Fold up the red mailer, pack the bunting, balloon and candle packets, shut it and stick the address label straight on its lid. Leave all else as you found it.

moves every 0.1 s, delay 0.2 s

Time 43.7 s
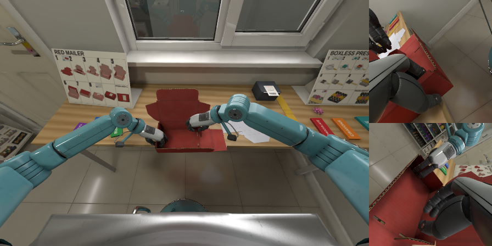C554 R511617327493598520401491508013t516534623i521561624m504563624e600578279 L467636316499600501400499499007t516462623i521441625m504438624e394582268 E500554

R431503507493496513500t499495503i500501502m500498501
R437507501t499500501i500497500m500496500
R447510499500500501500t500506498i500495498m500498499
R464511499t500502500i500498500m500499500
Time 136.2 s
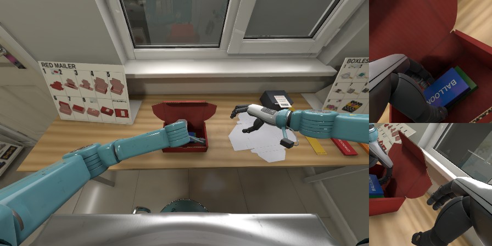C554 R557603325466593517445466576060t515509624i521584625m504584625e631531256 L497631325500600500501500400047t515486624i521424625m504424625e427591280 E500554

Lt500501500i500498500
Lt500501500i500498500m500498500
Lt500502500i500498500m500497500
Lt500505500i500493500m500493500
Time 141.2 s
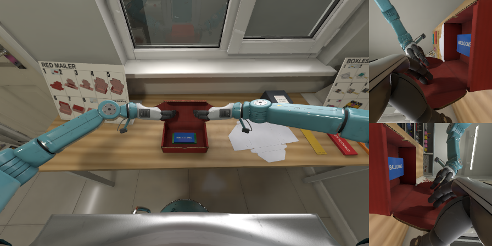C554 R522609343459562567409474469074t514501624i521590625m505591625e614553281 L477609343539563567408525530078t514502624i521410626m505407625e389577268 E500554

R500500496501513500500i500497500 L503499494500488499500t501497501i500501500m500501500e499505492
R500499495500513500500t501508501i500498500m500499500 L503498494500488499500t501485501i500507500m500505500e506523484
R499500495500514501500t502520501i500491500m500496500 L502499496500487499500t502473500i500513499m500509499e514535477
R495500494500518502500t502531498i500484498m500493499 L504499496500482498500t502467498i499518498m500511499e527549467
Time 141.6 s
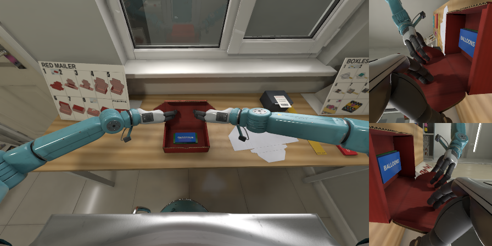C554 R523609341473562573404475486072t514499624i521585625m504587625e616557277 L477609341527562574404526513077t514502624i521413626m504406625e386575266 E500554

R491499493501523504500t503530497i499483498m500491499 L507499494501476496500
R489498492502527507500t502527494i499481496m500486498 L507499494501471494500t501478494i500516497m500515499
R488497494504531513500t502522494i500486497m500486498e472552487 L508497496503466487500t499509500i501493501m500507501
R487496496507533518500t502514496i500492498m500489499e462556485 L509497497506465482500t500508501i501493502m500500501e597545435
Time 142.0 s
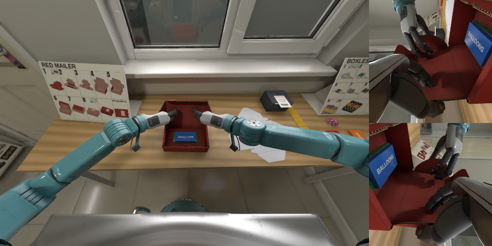C554 R521609339492561579405471513036t515524624i521569624m505580624e615567273 L479608339508561579406530487035t515474624i520431624m505417624e397593253 E500554

R487496497508529518500t502505499i500498501m500494501 L509500498507469484500t500508502m500501501e592525444
R488498498508522513500t501499501i500501502 L510501499507476489500t502496500i500502500m500500501e575509460
R488500499505511507500t501496502i500505502m500500501 L511502499504488494500t503486498i500508499m500504500
R488500499503502503500t501491502i501510502m500504501 L509503499501498498500t503479496i499512498m500505499
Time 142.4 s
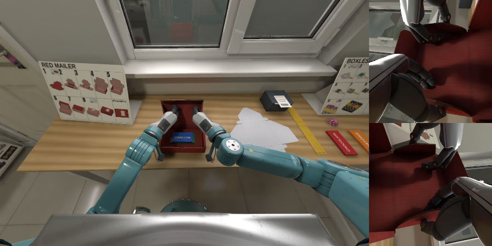C554 R518607338514556582428449547013t515535621i520559622m505567624e601588267 L482607338485555582429552453043t513483625i521426625m505423625e431611231 E500554

R491500500501498501500t501489502i501512502m500506501 L505503500t503482496
R498500500500496499500t501493501i500508501m500503501 L499502501499503501500t501510501i500491501m500498500
R509500500497489494500t500489501i500509501m500506501 L490501500497511505500t500518503i501485502m500494501
R517500499494480489500t500494500i500502500m499502500 L482500499495520510500t499512503i501492502m500500501
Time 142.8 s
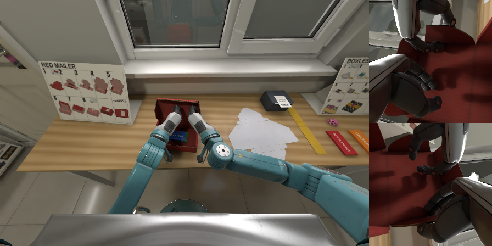C554 R514607337515554583432444548030t515525624i521569625m505571625e595593265 L485607338483554583433556451017t516464621i520438624m505428624e442612226 E500554

R517500500494472487500t500492500i500506500m499507500 L482500500494528513500t499508500i500494500m500497500
R514501502496468488500t500493500i500508500m499510500 L487501500495533513500t500508500i500494500m500494500
R513502502497468489500t500498500i500504500m500506500 L487502500496532512500t500503500i500497500m500497500
R514501499497472491500t500495500i500507500m500506500 L485503498497527510500t500506500i500494500m500494500
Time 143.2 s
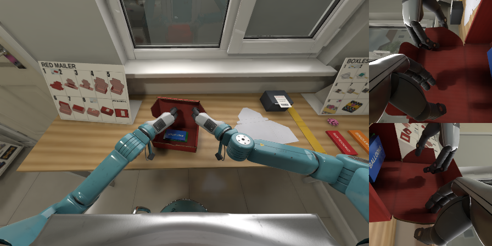C554 R520607337498558582413459526045t515516624i521575625m504577625e608581267 L480607337502557582413542473042t515481624i521425626m505424625e412606240 E500554

R517499488498480494500t500498500i500503500m500501500 L481502489498520506500t500502500i500498500m500498500
R522498468499490497500t500492500i500509500m500506500 L476500470t500508500i500492500m500492500
R523493459497497501500t500492500i500507500m500506500 L475494461496503499500t500509500i500492500m500492500
R519485473490500506500 L481486472489501495500
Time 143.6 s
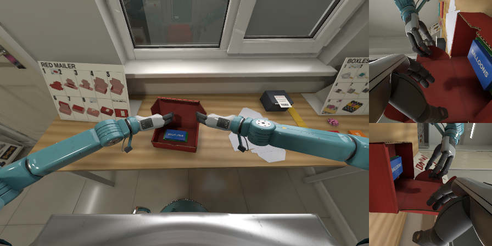C554 R525608333477561576405470495056t515512624i521582625m504583625e619563268 L474608333522561576405530503054t515487624i521419626m505418625e385579257 E500554

R515480491484500509500 L485480491484500491500
R513479500481500510500 L487479499482499490500
R511479500482501510500 L488478500482499490500
R506479504483501509500 L493479505483499491500
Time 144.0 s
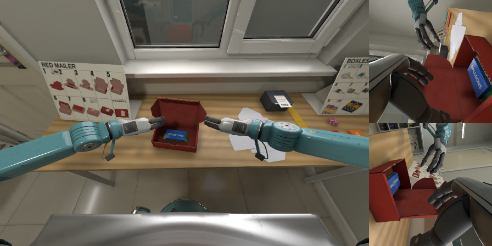C554 R533602323470570565408461500070t515504624i521589625m504589625e627555259 L467602323528570565408539498069t515495624i521411626m504411625e374566252 E500554

R502482510485501508500 L497482511485499491500
R500483513486501508500 L500483512485500491500
R498482516485500508500t500501500i500499500m500499500 L503480516485500491500t500499500
R493477536482500510500 L511475535482499490500i500501500m500501500
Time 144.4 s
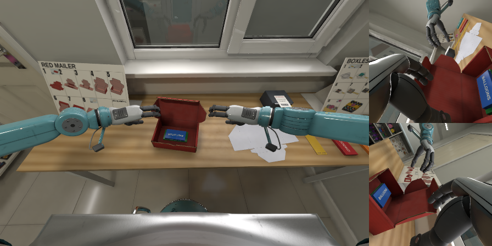C554 R534594325461579547414451512070t515504624i521589625m504589625e629541262 L464594325537579548414549486070t515496624i521411626m504411625e371552256 E500554

R489476551481501510500 L515473549481498489500
R491485537488501506500 L511482535487499493500
R496494512496501502500 L504493512
L501498499
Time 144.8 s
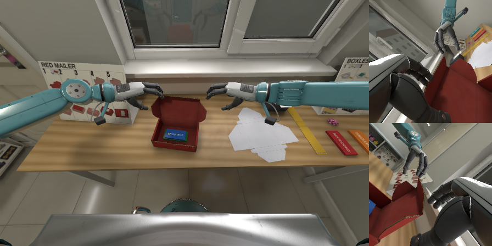C554 R531585339451583527421444526068t515505624i521588625m504588625e621529275 L469584339549583528422556472068t515495624i521412626m505411625e377555267 E500554

hold
hold
hold
hold
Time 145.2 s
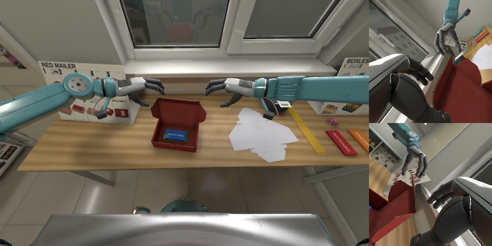C554 R531584340450583526422444527068t515505624i521588625m504588625e618527277 L470584340549583527422555471068t515495624i521412626m505412625e379555270 E500554

R500500499
R500500499
hold
hold
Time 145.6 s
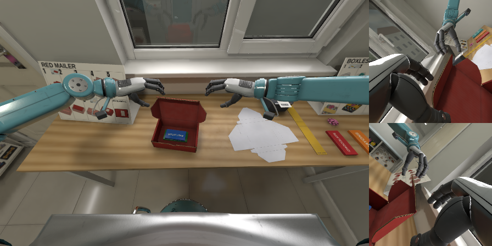C554 R530584340450583526422444527068t515505624i521588625m504588625e619527277 L470584340549583527422555471068t515495624i521412626m505412625e379555270 E500554

R498501500501500501500i500501500 L500501501500501499500t500501500i500499500m500499500
R484506501505501503500t500494500i500506500m500506500 L498507508502506496500t500506500i500493500m500494500
R469512501509503506500t500492500i500508500m500508500 L496514515504511492500m500493500e518536504
R464515501509504507500t500498500i500502500m500502500e494554504 L495518516504512491500t500503500i500498500m500497500e523538507
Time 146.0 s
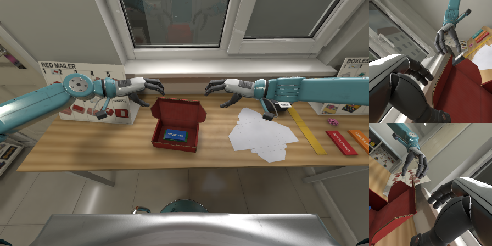C554 R529585340449582528422443526068t515505624i521588625m504588625e619528277 L469584341550582527422556473069t515495624i521411626m505411625e379556270 E500554

R474514501506503505500t500496500i500504500m500504500e493545502 L496517512503509493500t500503500i500498500m500498500
R484512500503503502500t500502500i500498500m500498500e495532499 L498514507501504497500t500497500i500502500m500503500
R491510500498505499500t500504500i500497500 L501512502497499501500i500501500m500501500
R494508498493506499500t500503500i500497500 L503509499493495502500t501489501i500506501m500504500
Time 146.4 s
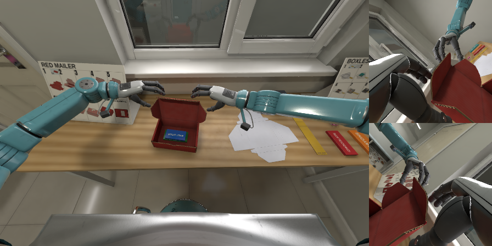C554 R517590341445575538428435524081t515499624i521595625m504594626e617546279 L468591346563575522426566487080t515501624i521406626m504406625e387569272 E500554

R494506497489508506500t500505500i500495500m500495500 L504506496491495498500t500497500i500503500m500504500
R493504495488509513500t500505500i500495500 L504506495491495493500t500498500i500501500m500501500
R493504493492508516500m500495500 L504506494493495489500t500490500i500506500m500503500
R494504493498507515500t501500500i500495500m500495500 L503505493496496487500t501478498i499513500m500506499
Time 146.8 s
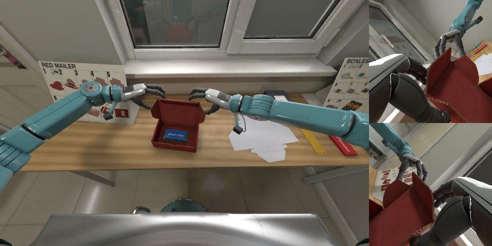C554 R514593340445576534434435538072t514503624i521590625m504591626e615556278 L469594346563576518428565476069t515494625i521410626m505410625e388570272 E500554

R496505491503504512500t501503500i500498500m500499500 L502504491500497488500t502471496i499519499m500511499
R497506488507501509500t502506500i500497500m500499499 L501505488504499490500t501484498i500513500m500507500e507525481
R495507483511496506500t502508500i500496500m500498499 L499508482508504493500t501490498i500514498m500510499e509526480
R494509478513492503500t502508500 L497511477511508495500t500499500i500508499m500505500e510524481
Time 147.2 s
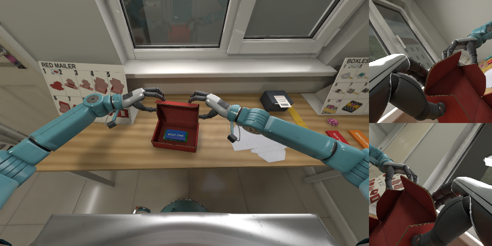C554 R512595337434565537450425544065t514506624i521585625m504586626e613575268 L471596342574565519442575470042t516475623i520418626m505418624e388577267 E500554

R495511477514490500500t501507500i500496500m500497500 L497513475513510496500t500501500i500501500m500499500e509518485
R496513477514489499500t501507500i500496500m500497500 L497515476514511497500t501500500
R497515477513488498500t501507500m500497500 L497517478514512499500t501501500i500498500m500495500
R497517478512487497500i500497500m500497500 L498518479513512501500t501499500i500501500m500499500
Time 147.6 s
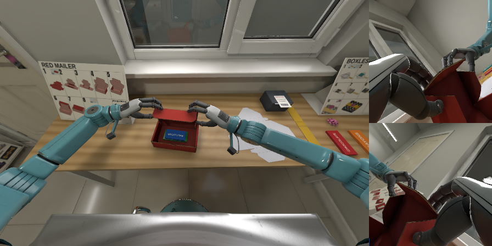C554 R510599328428556541449417525057t514511624i521581625m504584625e614578263 L470599333581555520446583489037t515473623i521420626m505422624e392587259 E500554

R497518480511488495500t502507500i500496500 L499519480512512503500t501500500i500501500m500499500
R497518482510488493500i500495500m500497501 L500519482511512505500t500505502i500499500m500502501
R497518485510489490500m500498500 L500519485512511507500m500504501
R498517488509490490500t501506499i500495499m500497500 L499518489511510507500
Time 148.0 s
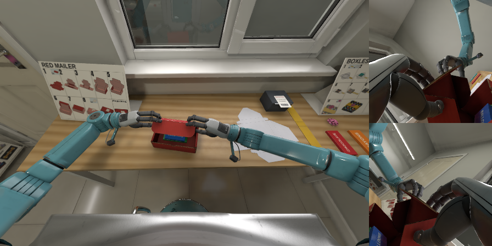C554 R509606319425554538442418501051t514514624i521580626m504581625e614576264 L469606325583553517445582514040t515474623i521418626m505419625e394590257 E500554

R499510493506494493500t501506499i500494499 L499511494507506505500t501498500i500501500m500499500
Rm500498500 Lt501493499i500504500m500499500
Rt500505500m500498500 L500501499t500495499i500503500
Rt500505500i500495500
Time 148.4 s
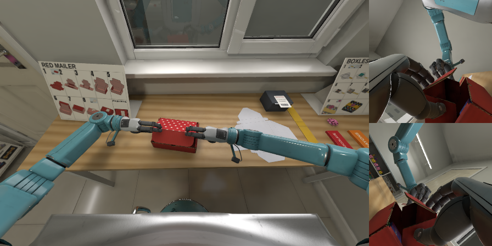C554 R508611315427558536434426485046t515517624i521577625m504578625e614573268 L468612321581557515441575530044t515478625i521418626m504421625e395590259 E500554

Lt500499500i500501500
R501502501t500502500i500498500 L497496501
R502503501t500501500i500499500 L493490502t500501500i500499500
R504504502t500499500i500500499m500501500 L492486502501500502500t500501500m500499500
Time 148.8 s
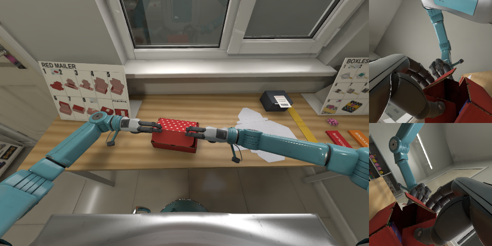C554 R508611315427558535434426486044t515517624i521576625m504576625e614572268 L468612321580558515441575530043t515477625i521418626m504420625e395590259 E500554

R505505502t500498500i500500499m500502500 L494485500501500505500t500499500i500499500m499500500e486487500
R504504502t500497500i500501500m500503500 L499483497500496517500t500502500i500499500m500498500
Rt500496500i500501500m500504500 L505481494499491534500t500512500i500493500m500493500
Rt500495500i499502500m500505500 L507482492497488539500t500514500i500492500m500492500
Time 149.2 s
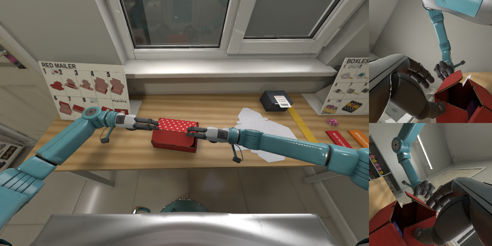C554 R510612315427558535434426485048t515516624i522581625m504578625e615572268 L465607321576563516436570530043t515477625i521418626m504420625e391586259 E500554

L507485494494485532500i500495500m500496500
L507489496491484525500i500500499m500501500
L507491497490484523500i500503500m500502500
L508493498489478519500m500502500
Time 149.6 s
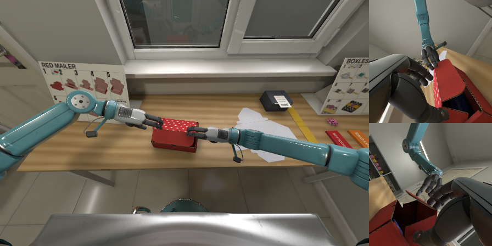C554 R510613315427558535434426485057t515512624i521584625m504582625e615572268 L466601318533592520406531512063t515490625i521411626m504413626e380570262 E500554

Ri500498500 L510496498488469513500t500498500i500501500
L515500498488461506500t500490499i500504500m500503499
L520503497491455501500t500497500i500503500m500503500
Ri500497501 L524505497494454498500t500498500i500504500m500504500
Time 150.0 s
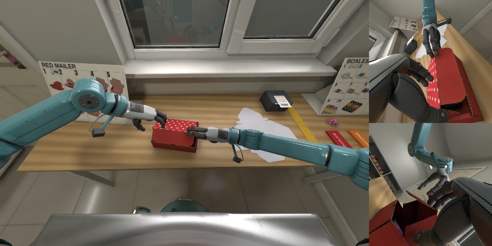C554 R510613315427558535434426485057t515511624i521584625m504583625e615572268 L469599317504599510404506473061t515490625i521414626m504415626e383564270 E500554

L524507497496456498500i500504500
L522514500497460500500t500495500i500502500m500501500
Ri500497500 L520525504497464501500t500499500m500502500
R503496501t500499500i500499500m500501500 L514525506497474501500t500497500i500502500
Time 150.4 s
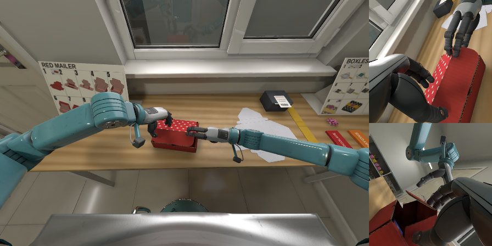C554 R510612315427558535434426485057t515511624i521583626m504583625e615572268 L477601315501600503434503425053t515486625i521418626m504419625e393573276 E500554

R510486501 L506514503498488501500t500502500m500501500
R510478504498500497500t500501500i500499499m500499500 L501505500500497501500
R504479511495500492500t500501500 Li501501500
R497483520490500487500t500505500i500495500m500495500
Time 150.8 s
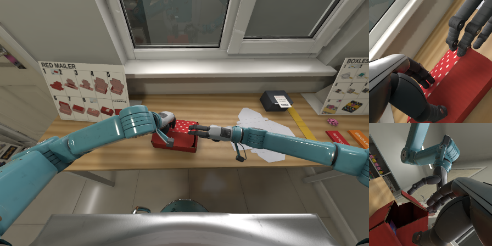C554 R513609316427559535434426486057t515510624i521582626m504583625e616570267 L483609317500600500467500406049t515484625i521420626m504421625e406582279 E500554

R494487526484502482500t500505500i500495500e490455537
R493490529481503479500t500505500i500495500m500495500e480445543 L500502500499500500500
R492491531480504480500t500506500i500494500m500494500e470438544 Li500501499
R491494538482505483500t500510500i500490500m500489500e460446541
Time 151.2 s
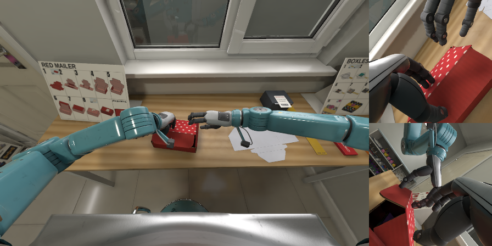C554 R512603324442578524419441499049t515515624i521578625m504579625e616555277 L483609317499600500467500406050t515486625i521420626m504420625e406582279 E500554

R489500545485505487500t500511500i500489500m500489500
R484516546491503493500t500510500i500489500m500489500 Li500502500
R479531542t500503500i500496500m500495500
R472542531t500503500i500496500m500495500
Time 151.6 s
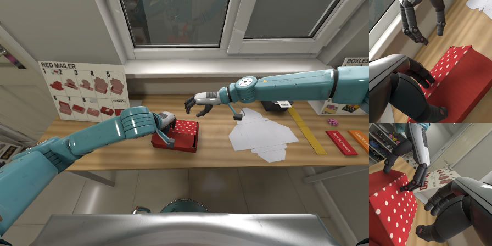C554 R509603340462592507409462515028t515525624i521567625m504568625e600535294 L483609317499600500467500406050t515486625i521421625m504420625e406582279 E500554

R465545520t500504500i500495500m500495500
R462544507
R463540497t500505500i500495500m500495500 Li500501501
R476527490t500505500i500496500m500496500
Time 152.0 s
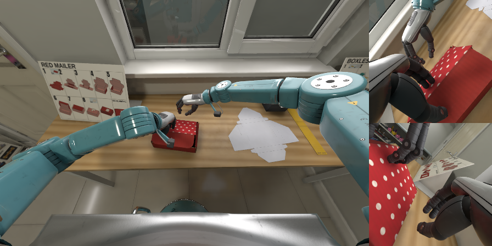C554 R498618351463593505409463516019t515528624i521562625m504562625e580548302 L483609317499600500467500406050t515486625i521421625m504420625e406582279 E500554

R490514487t500505500
R499504491t500503500i500499500m501500500
Rt500504499i500497499m500498500
Rt501508497i500494498m500497499
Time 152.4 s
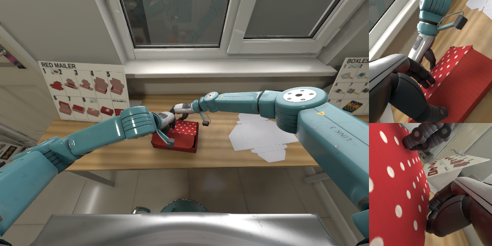C554 R488629348463593505409462516007t515535625i521556625m504557625e571558302 L483609317500600500467500406050t515486625i521422626m504420625e406582279 E500554

Rt501509497i500493498m500496499
Rt500499501i500502501m500501501 L500500500i500499499
Rm500502501 L500503501503500499500
Ri500504501 L499509503508500497500t500499500
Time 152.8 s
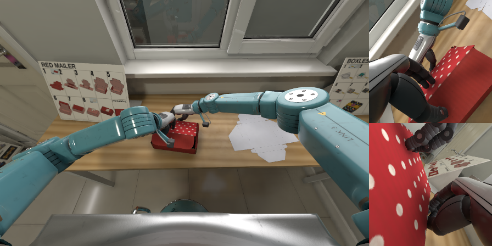C554 R488629348463593506409462516000t516541622i521553624m504554624e572558302 L483609317499600499467499406050t515486625i521422626m504420625e406582279 E500554

Ri501503501 L499511505510500496500
L500510507
L501508510
Ri500502500 L501507511499499500500t499497500i500500501
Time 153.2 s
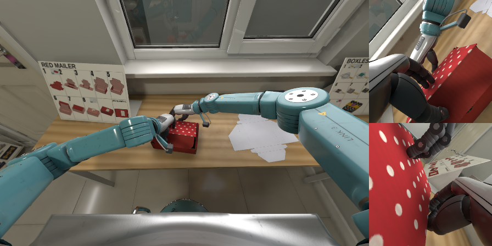C554 R488629348463593506409462516004t515537625i521556626m504556626e572558302 L483612318503600509467510406052t516487625i521421625m504420625e404584276 E500554

L501506509t500495500i500501501m500501500
Ri500501500 L500508505502500500500t500490499i500504500m500502500
Ri500501500 L499510500505500499500
L498513495508500497500m500501500
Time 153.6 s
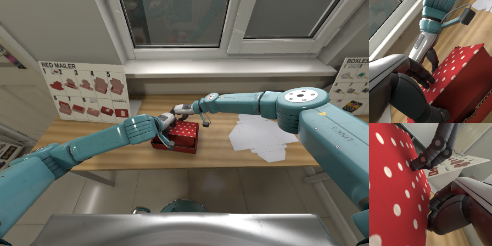C554 R488629348463593506409462516005t515537625i521557626m504556626e572558302 L484615322503600509468509406055t516491625i521421626m504421625e405584276 E500554

L498512494508501497500m500501500
L499508496m500502500
R499500499i501500500 L500505498500500500500
hold
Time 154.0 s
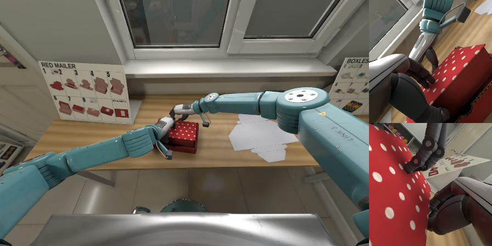C554 R488629348463593506409462516005t515537625i521557625m504556626e572558302 L483618321507598520467521408054t516489624i521420625m504420625e402587270 E500554

hold
L500506498498500501500
Ri500501500 L499508496496500501500t500490500i500505500
L500508495493500502500t500491500
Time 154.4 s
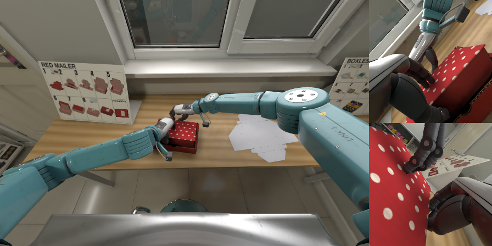C554 R488629348463593506409462517004t515537625i521556625m504556626e572558302 L484618320507598521468522408054t516489624i521420625m504420625e401587269 E500554

L500506496489500504500t499492500i500505500
L500505498484499506500t499494500i500504500m500503500e511493518
Ri500501501 L500504500481498507500t499498500i500499500m501500500e515491521
L500503500484499506500t499503500i500496500m500496500e514493517
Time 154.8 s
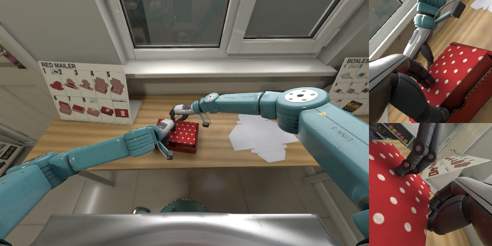C554 R488629348463593506409462516004t515537625i521556625m504556626e572558302 L483620318504599510468511406052t516487625i521421626m504420625e403587271 E500554

L501503499488500504500t500503500i500497500m500498500
L501505500492500502500t500504500i500495500m500497500
L501506500494499502500
Ri500499500 L500507499i500495500m500497500
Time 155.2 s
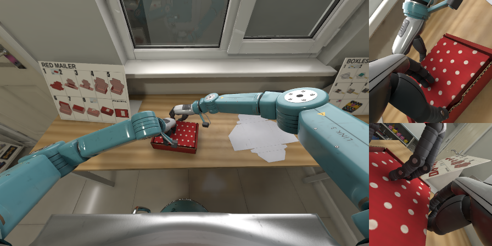C554 R488630348463593506409462516005t515537625i521557626m504556626e572558302 L483621318497599490469490405055t515488625i521419625m504418625e408585278 E500554

L500508499497500501500
Li501494500m500497500
Ri500499499 Li501493500
Lm500496501
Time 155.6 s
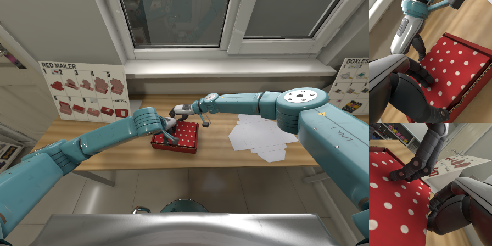C554 R488630348463593506409462516005t515537625i521557626m504556626e572558302 L484621318497599488470487406056t515490625i520419625m504418625e409585279 E500554

Li501492500
Li502492501
R500497503 L500502499t500499500i502493501m500497502
R501492508 L501492500
R507482506500501500500 L500483501499501501500i501500500m500500501
R518471497501502499500 L498478501501502500500t500493500i499509500m500504499
R530465485501504499500 L490479501504506498500t501485498i499515499m500507498
